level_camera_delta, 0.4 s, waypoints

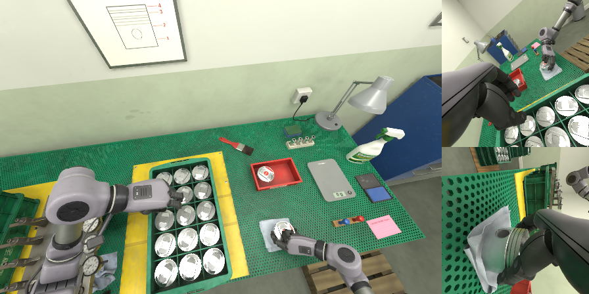R 271 785 55, -21 71 68, -95 0 -30, 77, tips 16 1 126, 25 94 126, 5 93 126, -12 43 56, -28 41 51. L -151 496 101, 17 98 5, -95 18 -26, 28, tips 15 -26 125, 22 -69 125, 5 -68 125, -11 -40 66, -27 -38 59. Base. Head 0 58. Camera 829, 0 85 53, 100 0 0

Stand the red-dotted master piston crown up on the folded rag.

R508477502500503499485t502536498i498477499m500482498r500500500l500500500 L500500500500500500499t500500500i500500500m500500500r500500499l500500500 B500500500 E501500
